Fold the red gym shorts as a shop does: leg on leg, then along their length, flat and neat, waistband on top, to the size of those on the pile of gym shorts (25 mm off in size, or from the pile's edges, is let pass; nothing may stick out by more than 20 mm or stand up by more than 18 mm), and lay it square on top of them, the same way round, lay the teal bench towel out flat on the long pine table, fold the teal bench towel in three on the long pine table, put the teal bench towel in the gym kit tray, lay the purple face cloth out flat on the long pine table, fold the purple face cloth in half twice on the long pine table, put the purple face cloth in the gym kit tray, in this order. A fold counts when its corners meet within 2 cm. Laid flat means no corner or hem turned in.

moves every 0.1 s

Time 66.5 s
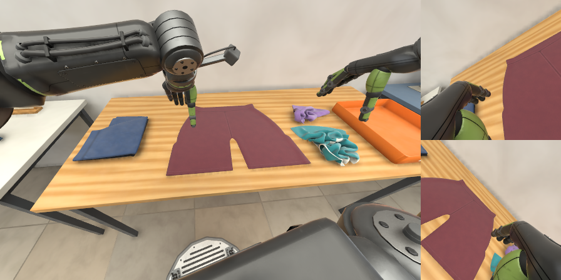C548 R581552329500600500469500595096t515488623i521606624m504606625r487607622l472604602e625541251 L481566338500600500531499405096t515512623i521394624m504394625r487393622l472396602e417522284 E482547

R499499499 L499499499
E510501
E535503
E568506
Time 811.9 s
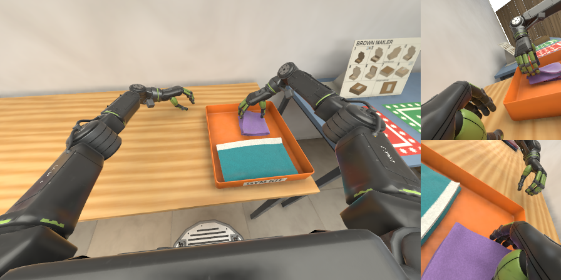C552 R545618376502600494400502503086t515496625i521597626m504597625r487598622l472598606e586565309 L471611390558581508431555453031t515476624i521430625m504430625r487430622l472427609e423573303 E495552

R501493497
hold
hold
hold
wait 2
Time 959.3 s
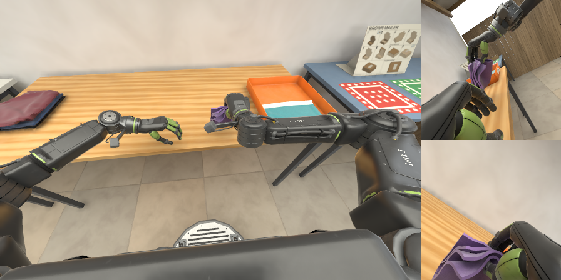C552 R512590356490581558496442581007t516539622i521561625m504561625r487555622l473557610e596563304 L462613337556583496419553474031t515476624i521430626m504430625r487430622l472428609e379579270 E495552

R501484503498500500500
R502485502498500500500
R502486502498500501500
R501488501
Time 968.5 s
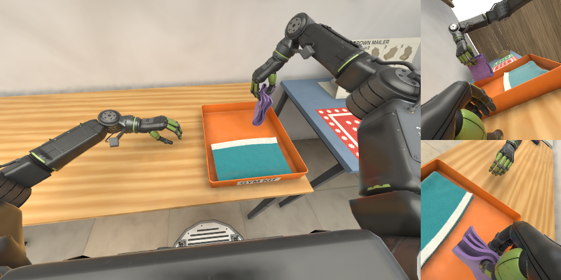C552 R550588373526597495404525492006t520538624i521560626m503558625r487553622l472555610e586544310 L462613337556583496419553474031t515476624i521430626m504430625r487430622l472428609e379579270 E495552

R499509498500496492500t497510496
R498514498501498491500t497510497i500491498
R499518499501500491500t496509497i500492498m501498499e495501502
R499520499501500492500
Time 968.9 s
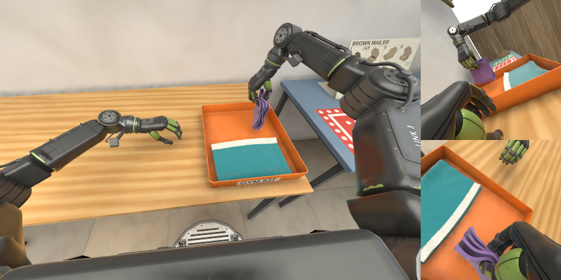C552 R550595373538592497408538491007t519536624i521559626m504557625r487553622l472555610e584545311 L462613337556583496419553474031t515476624i521430626m504430625r487430622l472428609e379579270 E495552

R499518499501500493500t497509498r500499500l500499500
R499511498500500496500t496508498i500494498m500498500
R500502499t496507498
Rt496506498l500499500
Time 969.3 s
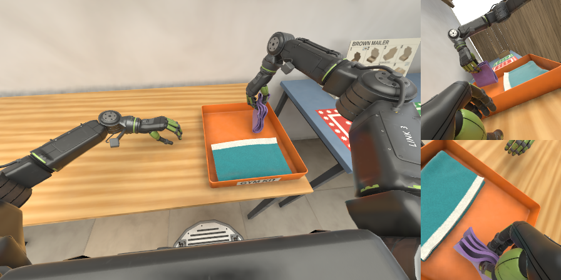C552 R550599373543590497410542491008t519536625i521559626m504558625r487552622l472554610e583546312 L462613337556583496419553474031t515476624i521430626m504430625r487430622l472428609e379579270 E495552

Rt496505498r500499500
Rt496504499i500495499
Rm500499500
Rt497504499i500496499
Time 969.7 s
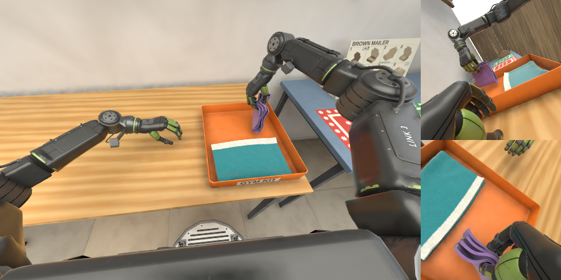C552 R550599373543590497410542491009t518534625i522559626m504558626r487551622l472553610e583546312 L462613337556583496419553474031t515476624i521430626m504430625r487430622l472428609e379579270 E495552

hold
Rl500499500
hold
Rt497504499
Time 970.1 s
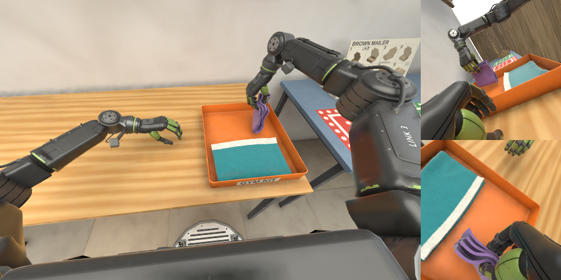C552 R550599373543590497410542491009t518534625i522559626m504558626r487551622l472552610e583546312 L462613337556583496419553474031t515476624i521430626m504430625r487430622l472428609e379579270 E495552

hold
hold
hold
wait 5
R500503499500500499500
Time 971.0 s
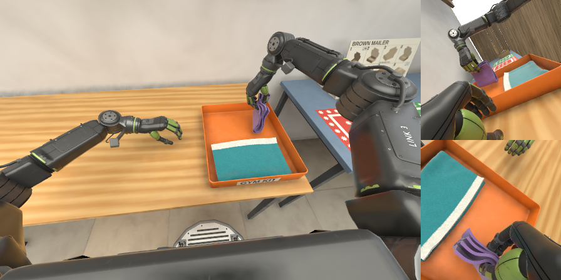C552 R550599373543590497410542491009t518534625i522559626m504558626r487551622l472552610e583546312 L462613337556583496419553474031t515476624i521430626m504430625r487430622l472428609e379579270 E495552

R499506498500500497500
R499508498500500497500
R499507499501500497500
R498506499501500496500
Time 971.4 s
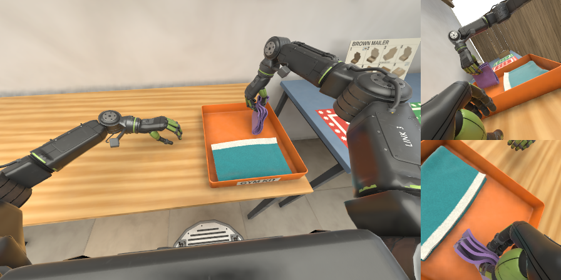C552 R549602373546589498412546491009t518534625i522559626m504558626r487551622l472552610e582547312 L462613337556583496419553474031t515476624i521430626m504430625r487430622l472428609e379579270 E495552

R496504498500500496500
R494503498500500496500
R493503498501500496500
R491502498501500495500
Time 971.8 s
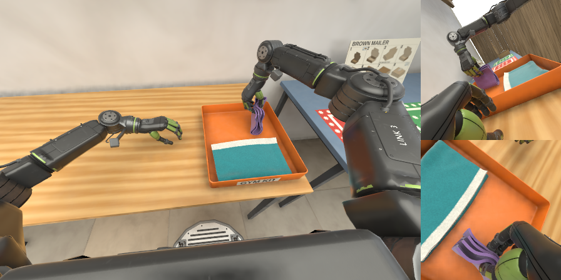C552 R547604373551586498415551492009t518534625i522559626m504558626r487551622l472552610e580547313 L462613337556583496419553474031t515476624i521430626m504430625r487430622l472428609e379579270 E495552

R490502498500500495500
R488503498500500495500
R488504497501500495500
R488504497501500496500
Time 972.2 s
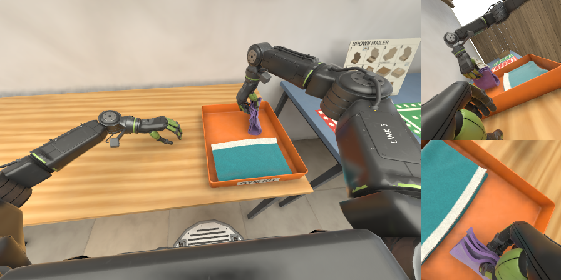C552 R542606372558581499419558492009t517534625i522558626m504558626r487551622l472552610e575547315 L462613337556583496419553474031t515476624i521430626m504430625r487430622l472428609e379579270 E495552

R488505498500500497500
R487507498500500497500
R487507498500500496500e483499504
R487507498501500496500t498504499e484500504
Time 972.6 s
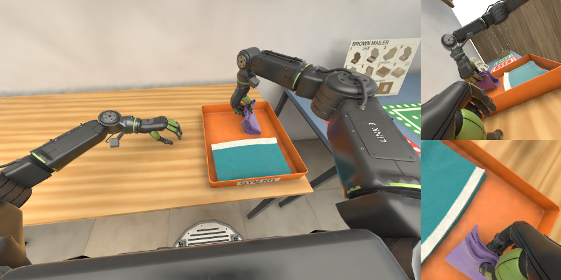C552 R537609371562578499422562492009t517534625i522558626m504558626r487551622l472552610e569548316 L462613337556583496419553474031t515476624i521430626m504430625r487430622l472428609e379579270 E495552

R487507498501500497500
R488508497500499498500
R489508498500499498500
R490509498500500498500
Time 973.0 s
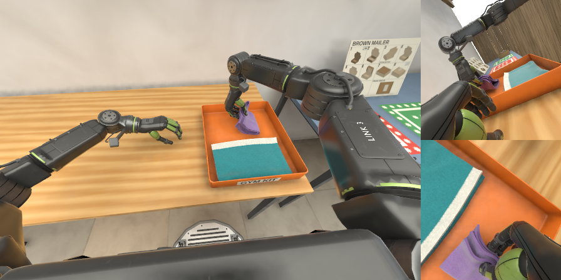C552 R532612371565576500424565492010t517534625i522558626m504558626r487551622l472552610e564549318 L462613337556583496419553474031t515476624i521430626m504430625r487430622l472428609e379579270 E495552

R490509498
R491509498501500499500
R492509498501500499500
R494509498500500499500
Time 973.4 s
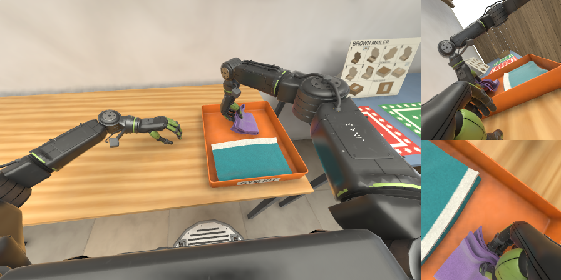C552 R527616371567574500426567493010t517534625i522558626m504558626r487551622l472552610e560552318 L462613337556583496419553474031t515476624i521430626m504430625r487430622l472428609e379579270 E495552

R495509498
R495509498
R495509498
R496509499
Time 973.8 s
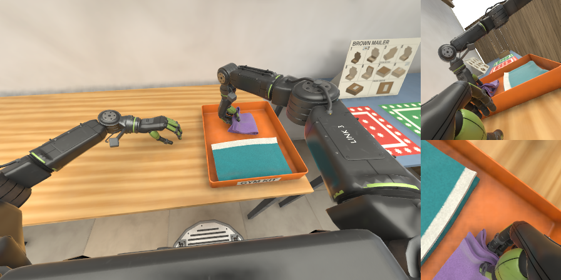C552 R525621370567574500426567492010t517534625i522558626m504558626r487551622l472552610e557554318 L462613337556583496419553474031t515476624i521430626m504430625r487430622l472428609e380579270 E495552

R497508499
R497507498
R498506499
R500503499
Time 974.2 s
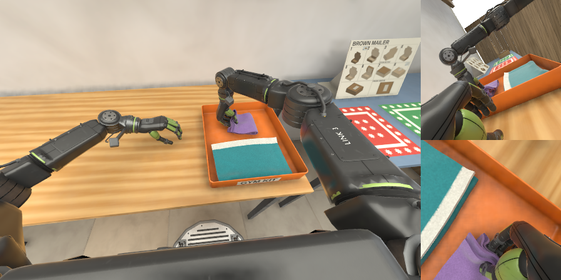C552 R523624370567574500426567492010t517534625i522558626m504558626r487551622l472552610e555557318 L462613337556583496419553474031t515476624i521430626m504430625r487430622l472428609e380579270 E495552

hold
R501499499
hold
hold
R501499500500501500500
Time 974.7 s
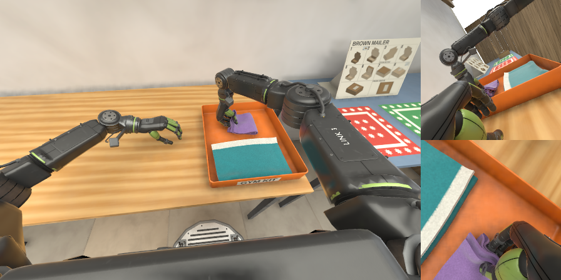C552 R523625370567574500426567493010t517534625i522558626m504558626r487551622l472552610e555557318 L462613337556583496419553474031t515476624i521430626m504430625r487430622l472428609e380579270 E495552

R501499502
R500499503500502500500
R500499503500503500500
R501499504500503500500
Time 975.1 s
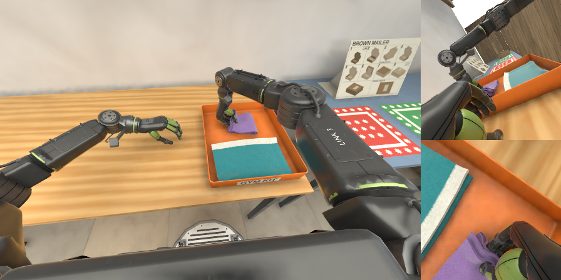C552 R523625372567574497426567495010t517534625i522558626m504558626r487551622l472552610e553557319 L462613337556583496419553474031t515476624i521430626m504430625r487430622l472428609e380579270 E495552

R502500504501503500500
R501500504501503500500
R501499504500503500500
R501499504500503500500
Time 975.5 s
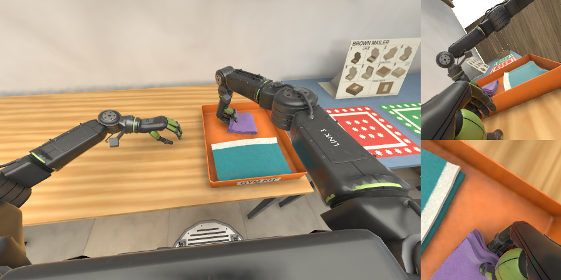C552 R523625374567574494426567499010t517534625i522558626m504558626r487551622l472552610e549558318 L462613337556583496419553474031t515476624i521430626m504430625r487430622l472428609e380579270 E495552

R501499504500503500500
R501499504
R501499502501502501500
R501499500
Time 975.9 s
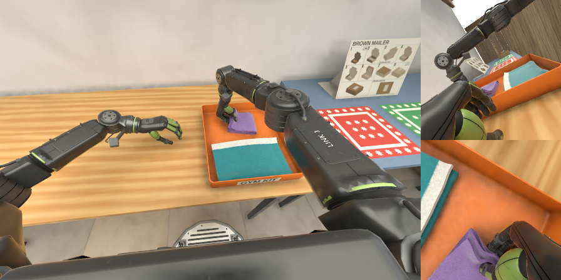C552 R523625376566574492426567502010t517534625i522558626m504558626r487551622l472552610e545559318 L462613337556583496419553474031t515476624i521430626m504430625r487430622l472428609e380579270 E495552

hold
R501498499500500500500
hold
hold
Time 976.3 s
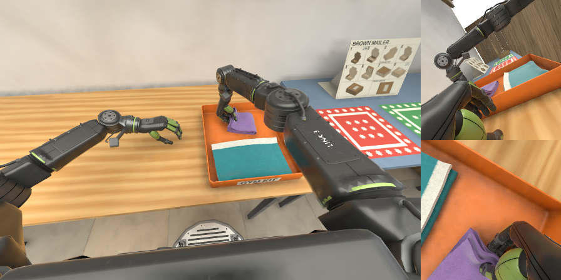C552 R523625376567574492426567502010t517534625i522558626m504558626r487551622l472552610e544559318 L462613337556583496419553474031t515476624i521430626m504430625r487430622l472428609e380579270 E495552

R501499498
hold
hold
R502499497
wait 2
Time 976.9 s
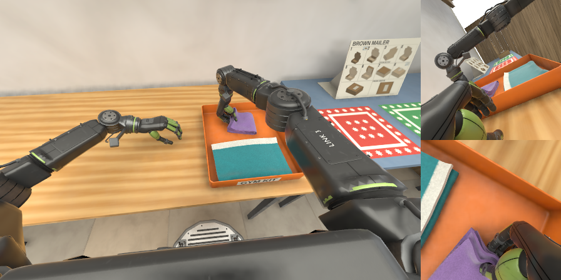C552 R523625376567574492426567502010t517534625i522558626m504558626r487551622l472552610e545559318 L462613337556583496419553474031t515476624i521430626m504430625r487430622l472428609e380579270 E495552

hold
R501498498500500501500
R501498498500500503500i499497499r500501500l500501500
R502498497500500504500t498502499i499499499m500500499r500504500l500505500
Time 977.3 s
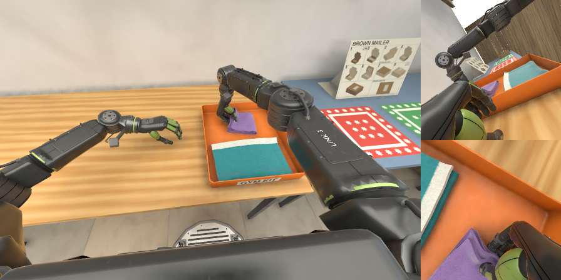C552 R523625376565576492424565502010t517534625i521559626m504558626r487552622l472553610e547559318 L462613337556583496419553474031t515476624i521430626m504430625r487430622l472428609e380579270 E495552

R502498497500500505500t498500499i499501499m500502499r500508500l500509500
R501498497500500505500i500502499m500503499r500508500l500507500
R501498498500500506500t499498499i500503499m500504499r500508500l500508500
R501498498500500506500m500503500
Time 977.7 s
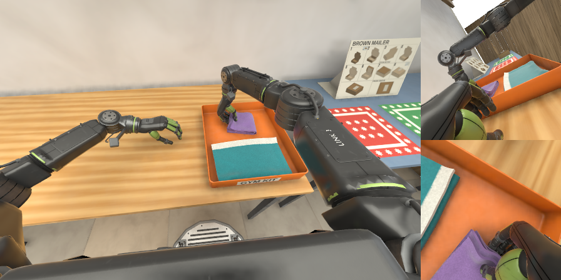C552 R523625375558581492419559502015t515532624i521562625m504562625r487561622l472562610e552559318 L462613337556583496419553474031t515476624i521430626m504430625r487430622l472428609e380579270 E495552

R502499498501500506500t499497499i500503500m500503500r500504500l500505500e512497500
R501499498501500506500
R501498498500500506500t499497500i500502500m500502500r500502500l500503500
R501499498500500507500t500499500
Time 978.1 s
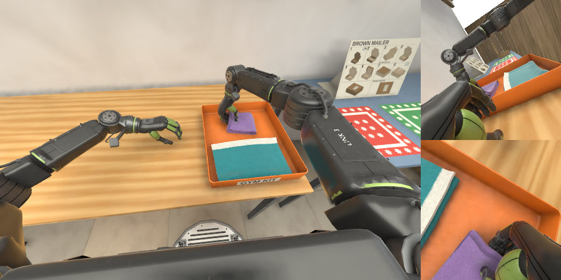C552 R523625375551586492414552502021t514529624i521565625m504564625r487564622l472567610e557558318 L462613337556583496419553474031t515476624i521430626m504430625r487430622l472428609e380579270 E495552

R501499499500500507500t500498501i500501500m500502500r500503500l500502500
R501498499500500507500
R500498499500500507500t501498500i500502500m500502500r500503500l500502500
R500499499501500507500
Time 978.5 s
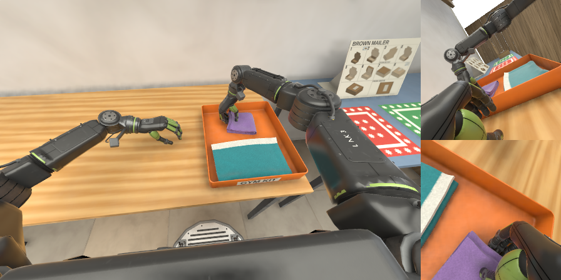C552 R522625375542590492409542502024t515527624i521566625m504567625r487567622l472569610e562559318 L462613337556583496419553474031t515476624i521430626m504430625r487430622l472428609e379579270 E495552

R500499498501500507500t500497500i500504500m500503500r500503500l500504500
R499499498500500507500t500497500
R499499499500500507500t500495500i500505500m500505500r500505500l500505500
R499499499500500507500
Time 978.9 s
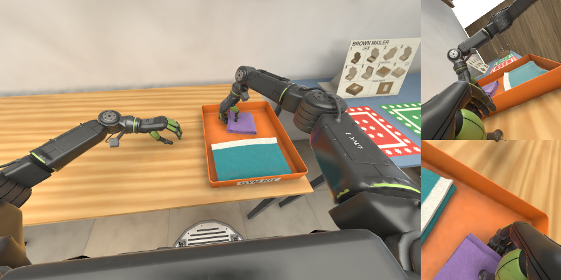C552 R521625375532594493406533502033t515523624i521571625m504570625r487571622l472573610e565561317 L462613337556583496419553474031t515476624i521430626m504430625r487430622l472428609e379579270 E495552

R499499499500500507500t500494500i500505500m500506500r500505500l500505500
R498499499500500506500
R498499499501500506500t500494500i500505500m500505500r500505500l500506500
R498499499501500506500i500504500m500504500r500504500
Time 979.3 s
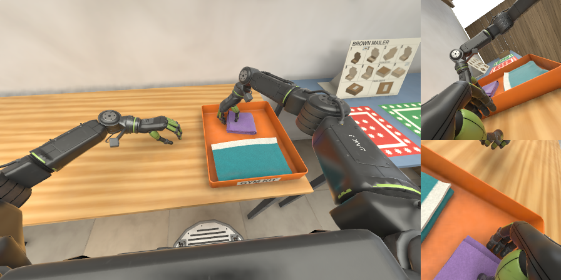C552 R520625375523597493403524502044t515517624i521576625m504576625r487576622l472579610e568562316 L462613337556583496419553474031t515476624i521430626m504430625r487430622l472428609e379579270 E495552

R498499499500500506500t500495500i500505500m500505500r500506500l500505500
R498498499500500505500t500496500i500504500m500504500l500504500
R498498499500500505500t500495500i500505500m500505500r500505500l500505500
R498498498500500504500t500496500i500504500
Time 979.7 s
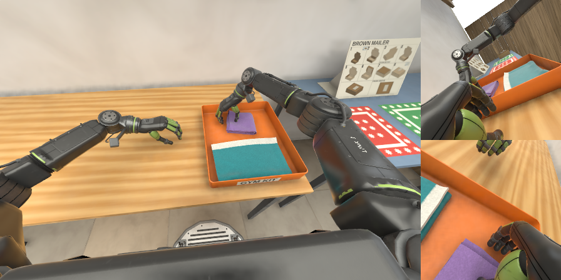C552 R518625375516598493401516502055t515512624i521581625m504582625r487582622l472585610e570564316 L462613337556583496419553474031t515476624i521430626m504430625r487430622l472428609e379579270 E495552

R499499499500500503500
R499498499
R500499499500500501500
hold
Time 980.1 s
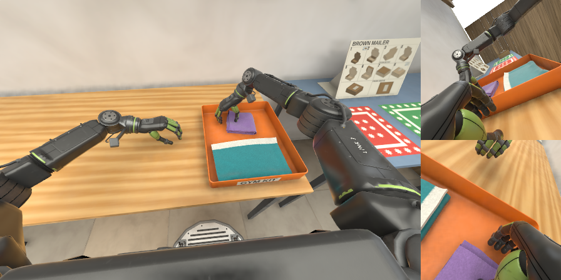C552 R518625375514599493401514502058t515510624i521583625m504583625r487583622l472586610e570564316 L462613337556583496419553474031t515476624i521430626m504430625r487430622l472428609e379579270 E495552

hold
R501495498 L501497504
R501492498 L501495509500499500500
R501489499 L502494512501498499500
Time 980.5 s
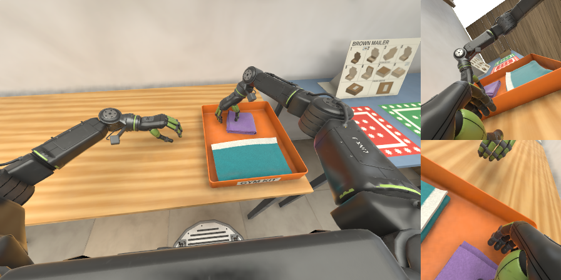C552 R518623375514599493401514502058t515510624i521583625m504583625r487583622l472586610e571564315 L462612340556583497420553473031t515476624i521430626m504430625r487430622l472428609e380579271 E495552

R500489499 L502494514501498499500
R500488499 L502494515501498500500
R500489499 L502493516501498500500
R501488498500502501500 L503493517501498499500
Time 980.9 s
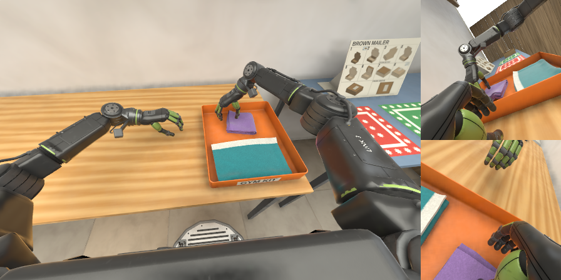C552 R518619375514599493401514502058t515510624i521583625m504583625r487583622l472586610e571562316 L462610347557582499421554471031t515476624i521430626m504430625r487430622l472428609e383579275 E495552

R501488498501504502500 L504494518501497499500
R502487498501504503500e509493498 L504495519501497499500e510497513
R503487498500504503500t500501500i500499500m500499500l501499500 L504495520501497499500
R503488498500504502500 L504496520501497500500
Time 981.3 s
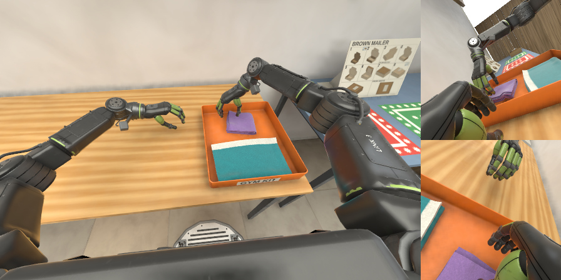C552 R518614375510599492401510509057t515511624i521583625m504583625r487583622l472585610e575559315 L464609356558581503423556469031t515476624i521430626m504430625r487430622l472428609e387579280 E495552

R503488497500504502500t500502500r500499500 L505498520501497500500
R504488497501505502500t500501500 L505498520501497499500
R505488497501505503500t500501500i500499500l500499500 L506499520501497499500
R505489496500504503500 L506499520501497500500
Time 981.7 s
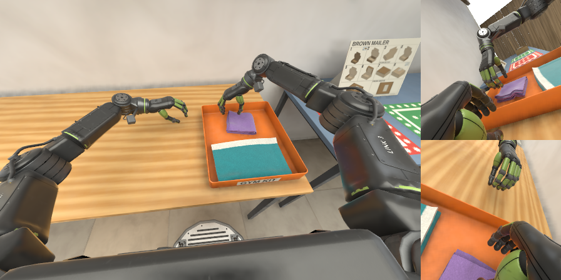C552 R520609374506600493401507515056t515512624i521582625m504582625r487583622l473584610e581558313 L466608365559581506425557466031t515476624i521430626m504430625r487430622l472428609e393579286 E495552

R505489496500504502500t500501500r500499500 L507499519501497500500
R505490496500504502500m500499500 L507499518501497500500
R505490496500504502500 L507500518501497500500
R505491496500504502500i500499500 L507500517501497500500
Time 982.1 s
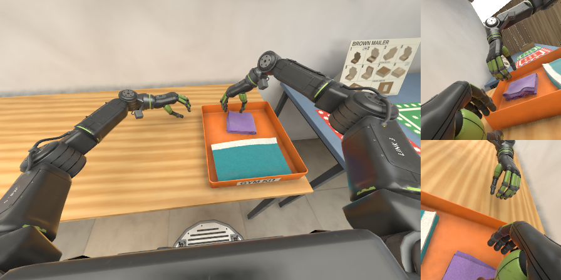C552 R522605373502600493402504521054t515512624i521582625m504582625r487582622l473584610e585557311 L469609374558581509426557464031t515476624i521430626m504430625r487430622l472428609e400579291 E495552

R505492496501504502500t500501500l500499499 L507500516500497500500
R505493496501504502500m500499500 L507500515
R505493496500503502500 L506500513501498500500
R505494496500502502500 L506501512501498500500
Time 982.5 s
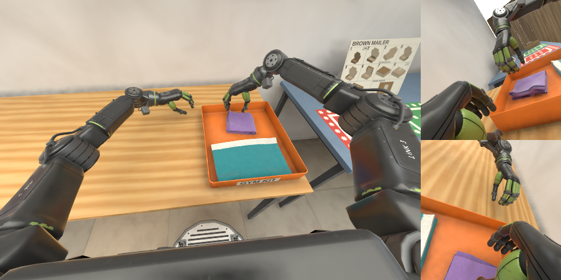C552 R524603372499600493404501526053t515513624i521581625m504581625r487582622l473583609e590557308 L472609381558581511428557462031t515476624i521430626m504430625r487430622l472428609e408579296 E495552

R504495497500502501500 L504501510501498500500
L503499505
hold
hold
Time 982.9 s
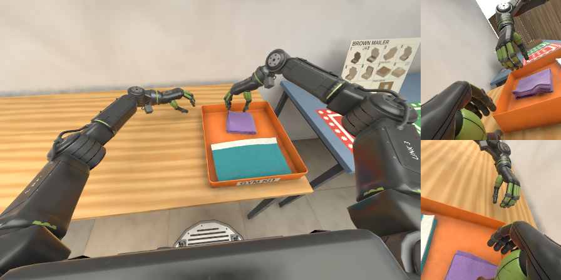C552 R524602371498600493404500528053t515513624i521581625m504581625r487582622l473583609e591556308 L473609383558580512428558461031t515476624i521430626m504430625r487430622l472428609e411578298 E495552

hold
hold
hold
R499498499 L499499497
R498498499
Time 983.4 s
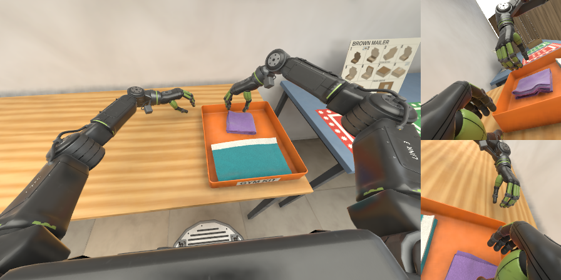C552 R524602371498600493404500528053t515513624i521581625m504581625r487582622l473583609e591556308 L473610383558581512428558461031t515476624i521430626m504430625r487430622l472428609e411578297 E495552

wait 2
R500499499
hold
R501499498
R502499498500499499500
R502500498500498498500
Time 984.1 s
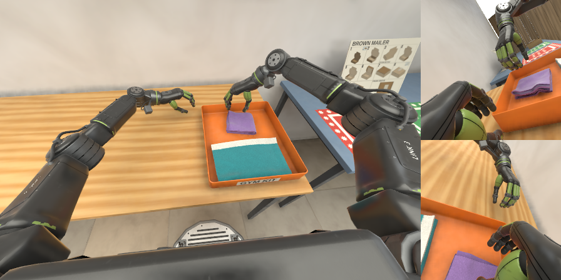C552 R524602371499600493404501527053t515513624i521581625m504581625r487582622l473583609e591556308 L473610383558580512428558461031t515476624i521430626m504430625r487430622l472428609e411578297 E495552

R502500498499498497500
R503501498499498496500
R502501498500498497500
R502502498500497497500
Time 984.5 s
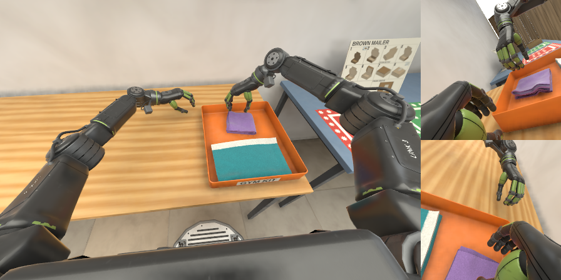C552 R526603371504600492403505524053t515513624i521581625m504581625r487582622l473583609e590556308 L473610383558580512428558461031t515476624i521430626m504430625r487430622l472428609e411578297 E495552

R503503497499497496500
R503504498499498496500
R502504498499498496500
R502505498499497496500
